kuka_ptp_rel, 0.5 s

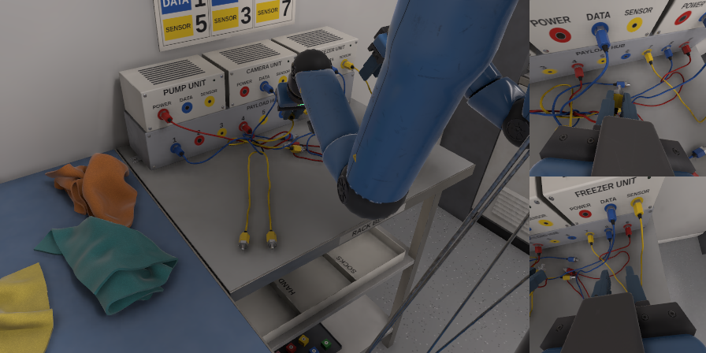R joints 1 4 120 1 -92 0, 543 -223 186, 53 0 -85, -1 -100 -1, 29. L joints -23 9 97 2 -66 -2, 584 -5 117, 58 -28 -76, -43 -90 0, 16. Torso joints 777. Base. Camera -162 613 629, 65 -48 -59, -58 -82 2

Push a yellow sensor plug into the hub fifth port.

R: PTP_REL {A1 -0.15, A2 -0.09, A3 0.20, A4 -0.12, A5 -0.06, A6 0.10}
L: PTP_REL {A1 -4.93, A2 8.69, A3 -24.03, A4 -25.08, A5 13.13, A6 36.78}
L: GRIP(0.0)
